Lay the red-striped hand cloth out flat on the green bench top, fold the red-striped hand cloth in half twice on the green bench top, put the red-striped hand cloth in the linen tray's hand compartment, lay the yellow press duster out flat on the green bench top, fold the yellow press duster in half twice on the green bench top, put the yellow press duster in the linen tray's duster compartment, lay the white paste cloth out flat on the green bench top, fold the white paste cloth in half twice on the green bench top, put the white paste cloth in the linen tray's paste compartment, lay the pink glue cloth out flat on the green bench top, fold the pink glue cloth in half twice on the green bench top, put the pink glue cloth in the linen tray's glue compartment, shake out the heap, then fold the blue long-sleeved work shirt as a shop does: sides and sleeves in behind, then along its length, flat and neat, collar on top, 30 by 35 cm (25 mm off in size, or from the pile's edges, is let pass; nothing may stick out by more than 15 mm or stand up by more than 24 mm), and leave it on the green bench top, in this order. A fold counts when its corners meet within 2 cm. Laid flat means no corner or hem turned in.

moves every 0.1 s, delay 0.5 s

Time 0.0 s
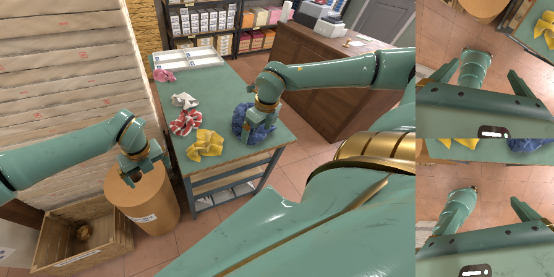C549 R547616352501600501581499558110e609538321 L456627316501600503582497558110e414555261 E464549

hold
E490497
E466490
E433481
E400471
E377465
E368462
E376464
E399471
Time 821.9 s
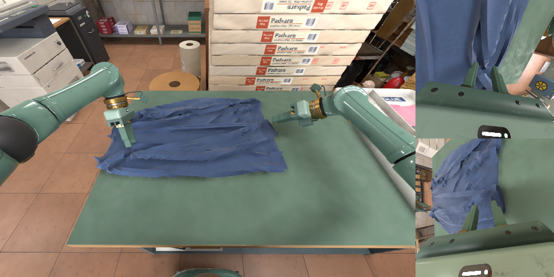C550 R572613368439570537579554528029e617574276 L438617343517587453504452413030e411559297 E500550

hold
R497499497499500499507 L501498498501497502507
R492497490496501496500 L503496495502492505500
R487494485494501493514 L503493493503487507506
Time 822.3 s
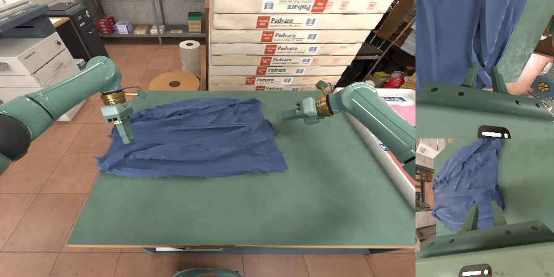C550 R572611367439570536579555528029e618574275 L437616343517587454504452412030e410558296 E500550

R485493482493501492500 L503492492504486508500
R486493482493501492506 L504491492504486509507
R486493482493501492500 L504492493503486509500
R486493482492501492507 L504492493503486508506
R486493483492501492500 L503492493503486508500
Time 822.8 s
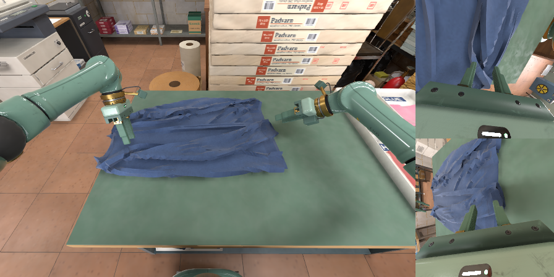C550 R570611364442574534581553525043e619572275 L438614342516589457513455412043e406557294 E500550

R486493483492500492507 L503492492503486508507
R486493483493500493500 L504491493503486508500
R486494483493501493506 L503491493503486509507
R486494483492501492500 L503491493503486509500
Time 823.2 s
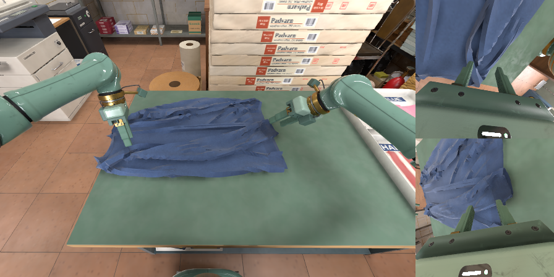C550 R565608358451582528587546519049e620569276 L439611339513592464534462414050e401555292 E500550

R485496483492501492507 L503494492503486507506
R484500484493501493500 L505500492502485505500
R484503484494501493507 L506504492502483504507
R484504484494501493500 L507505492502483503500
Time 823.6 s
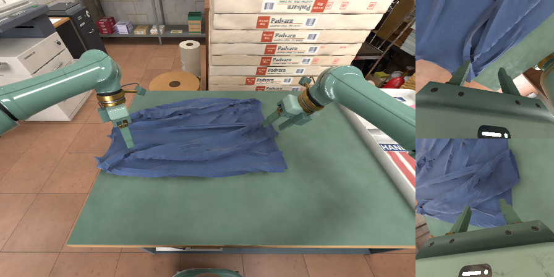C550 R559606351461590519592537514063e620565279 L440608336508595471556472422063e397551290 E500550

R484505483494501493506 L506504492502483503507
R484505484494501492500 L506505492502483503500
R484505484493501492507 L506505492502483503506
R485505485493502493500 L506506492502483503500
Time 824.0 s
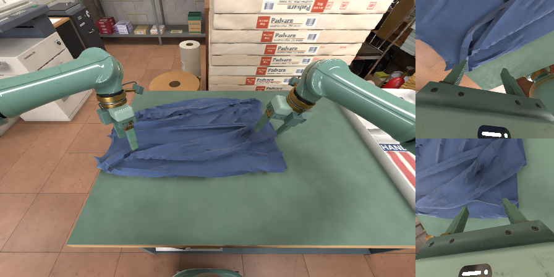C550 R552605344472595510596528508076e616561284 L442606333503597476574482435076e396548290 E500550

R486505485494502493507 L505506491502483503507
R485506484494501493500 L505505491502483503500
R484505483494501493506 L505505492503483503507
R484505483494501493500 L506505492503483503500
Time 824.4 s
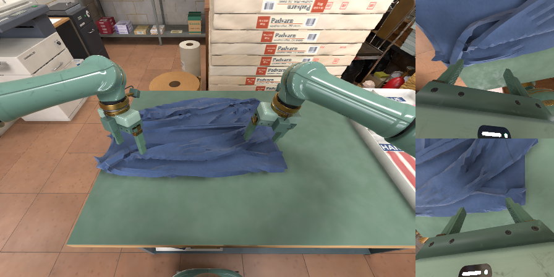C550 R544607337484599501599516504096e609559290 L444608329504598481590489459096e394547288 E500550

R487504487495501494500 L505504494502486503500
R494502493
L501500499
hold
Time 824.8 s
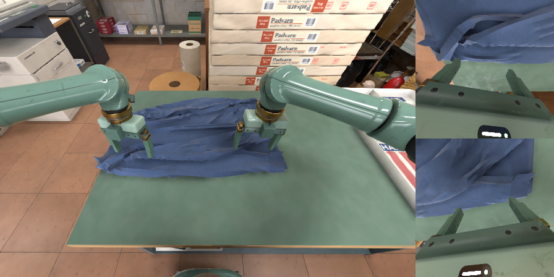C550 R539610331493600493600507501103e604558294 L446611326503599484598494480103e393547287 E500550

L500499499
hold
hold
hold
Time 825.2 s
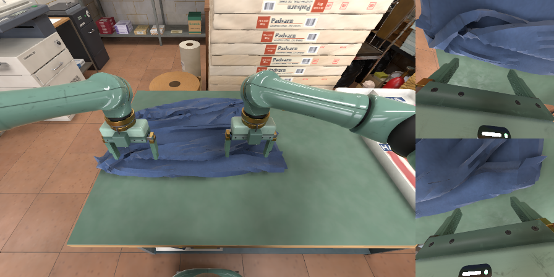C550 R534612326501599487600498499109e598556298 L448613323502599488600498499110e393547287 E500550

hold
R504510499 L496509498
R508520499 L493520497
R511525500 L492525497
R512524501 L492523498
R508520500500500500500 L494519498
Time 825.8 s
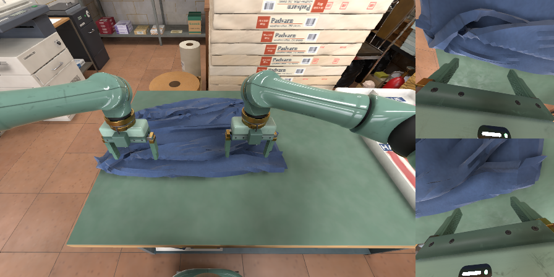C550 R534612326501599487600499499109e598556298 L448612323502599488600498498110e393547287 E500550

R503515500 L498515498
R500513500 L500513499
R500512500 L500513499
R500512500 L500512500
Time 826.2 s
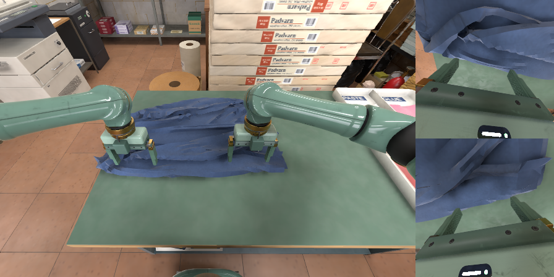C550 R538620326501599486600499499109e600560296 L445621322502599487600498498110e392550286 E500550

R500511498 L501512498
R500507492 L501507493
R501502485 L500502486
R502503480 L500502482
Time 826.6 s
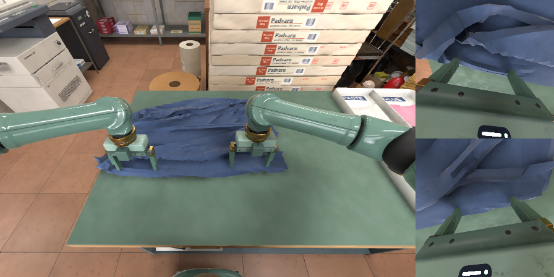C550 R539627326501599486600499500109e600565294 L444627322502599487600498498110e392554285 E500550

R502503479 L500501482
R502503479 L500501481
R501503479e507506493 L500502481
R501503479 L500502481
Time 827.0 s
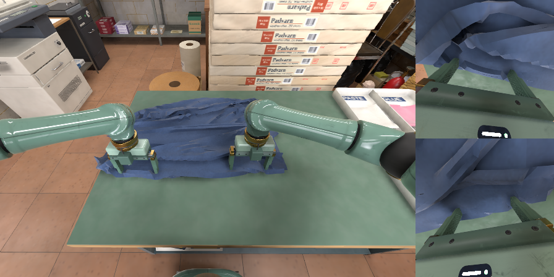C550 R539630324501599487600499499109e601567293 L444631320502599488600498498110e391556284 E500550

R501503480 L500501481
R502503480 L500502481
R502502479 L500502481
R501502479 L500501481
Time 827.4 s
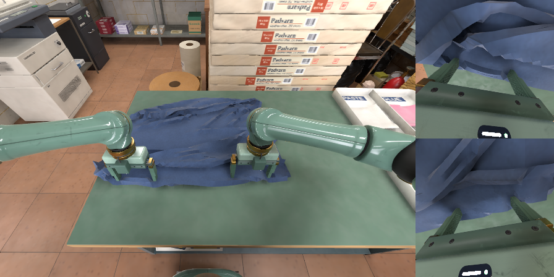C550 R539630316501599487600499499109e605568290 L444631313502599488600498498110e388556281 E500550

R501502479 L499502481
R502502479 L499502481
R502503480 L500501481
R501502480 L500501481
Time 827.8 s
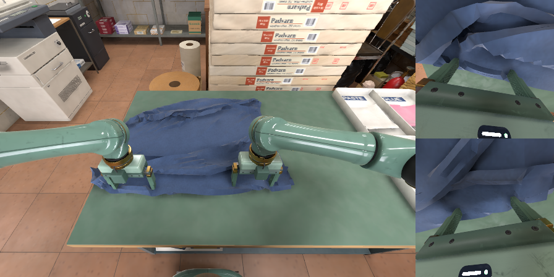C550 R540630309501599487600499499109e607568289 L445631306502599488600497498110e386556279 E500550

R501502480 L499502481
R502502479 L498502481
R502502479 L498502481
R501501480 L499502480
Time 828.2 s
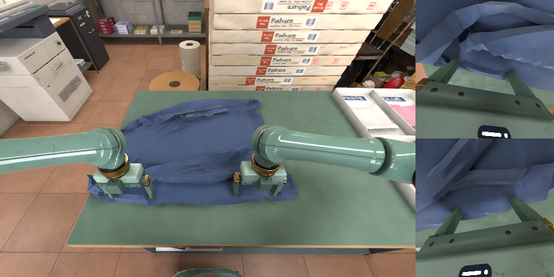C550 R540630300501599487600499500109e610568286 L445631298502599488600497498110e384556275 E500550

R501501480 L499502480
R501502480 L500502480
R501502480 L500502482
R501502487 L500502488
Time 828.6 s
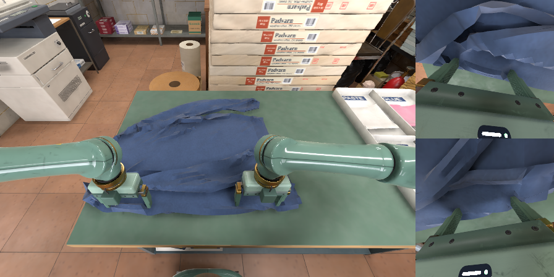C550 R541630293501599487600499500109e612568284 L444631291502599488600497498110e381556272 E500550

R501502494
hold
hold
hold
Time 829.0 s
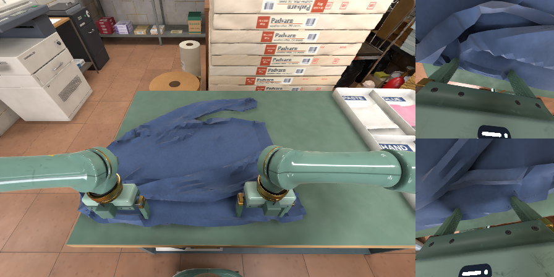C550 R541630286501599487600499500109e613569283 L445631285502599488600497498110e380556270 E500550

R501500498 L499501498
R501493499 L499493499
R501484501 L499484501
R501478502 L500478502
R501477503 L501477502
R501477503e501487505 L501477502
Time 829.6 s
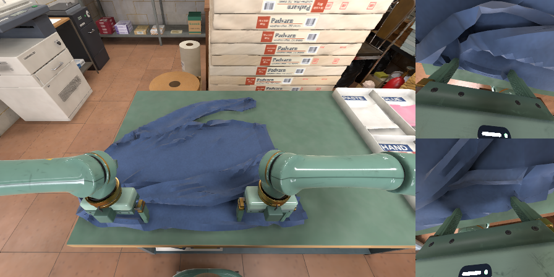C550 R541630284501599487600499500109e613569283 L445631283502599488600497498110e380557270 E500550

R501478505500499500494 L499478504500501500493
R506480512501493501500 L493479512501507499500
R512481520503486503493 L488479521503513497492
R515481524504483503500 L486480526503516496500
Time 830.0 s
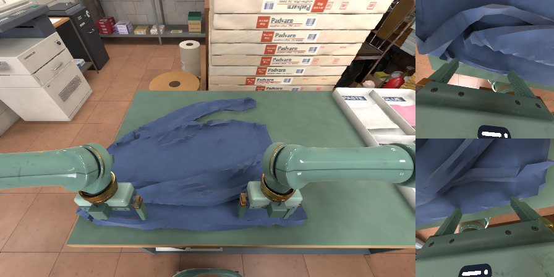C550 R541623285501599486600499500109e614565284 L445624283502599488600498498110e379554270 E500550

R515480525504483503494 L485480527504518497493
R515480525504483503500 L485481527504518497500
R516481526504483503493 L486481526504517497494
R516481526504482503500 L485481526504517497500
